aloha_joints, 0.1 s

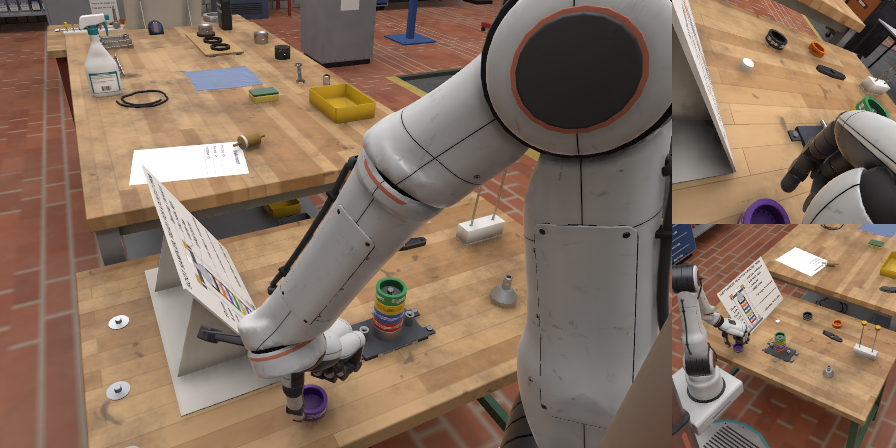R joints -41 8 145 -77 48 124, 410 134 53, 0 0 -100, 77 -64 0, 46, tips 22 20 177, 22 113 178, 9 62 106, -14 57 94, -30 56 85. Torso joints 505. Base. Camera -100 295 725, 78 -30 -55, -34 -94 3
[-0.714, 0.132, 2.529, -1.342, 0.835, 2.156, 0.34, 0.022, 0.020, 0.177, 0.022, 0.113, 0.178, 0.009, 0.062, 0.106, -0.014, 0.057, 0.094, -0.030, 0.056, 0.085, 0.505, 0.000, 0.000, 0.000]

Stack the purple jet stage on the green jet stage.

[-0.712, 0.170, 2.528, -1.379, 0.815, 2.215, 0.34, 0.022, 0.020, 0.177, 0.021, 0.113, 0.178, 0.008, 0.062, 0.106, -0.014, 0.057, 0.094, -0.030, 0.056, 0.085, 0.505, 0.000, 0.000, 0.000]
